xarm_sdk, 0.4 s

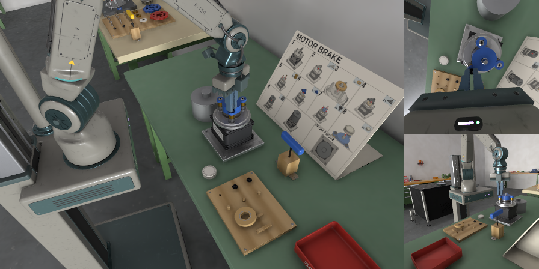R 484 -30 182, 0 1 -100, 85 53 0, 8. Base. Camera 247 -672 737, 15 70 -70, 95 -29 -8
arm.set_servo_cartesian([484.3, -29.5, 182.2, 179.8, -0.4, 122.2])
arm.set_gripper_position(58)
base.move(0.0, 0.0, 0.0)

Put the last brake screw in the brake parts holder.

arm.set_servo_cartesian([484.4, -29.3, 184.7, 179.2, -0.3, 163.8])
arm.set_gripper_position(0)
